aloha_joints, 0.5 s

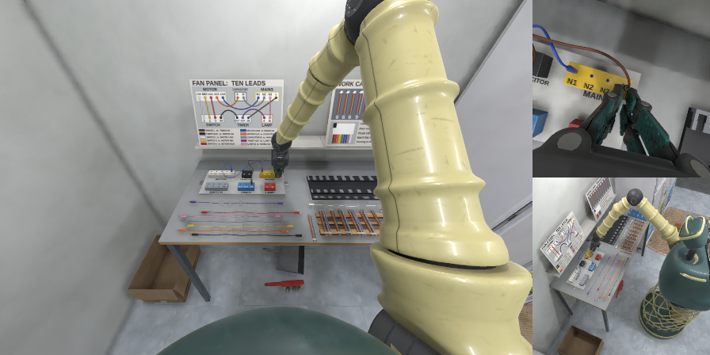R joints 136 12 3 104 -49 -18 55, 809 -315 63, 31 -10 -95, -32 -95 0, 8. Torso joints 580. Base. Head -18 40. Camera 131 -27 638, 73 -24 -64, -31 -95 0
[2.370, 0.214, 0.047, 1.818, -0.857, -0.320, 0.969, 0.07, 0.580, 0.000, 0.000, 0.000, -0.315, 0.699]

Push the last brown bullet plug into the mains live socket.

[2.369, 0.216, 0.052, 1.810, -0.854, -0.329, 0.965, 0.04, 0.580, 0.000, 0.000, 0.000, -0.315, 0.699]
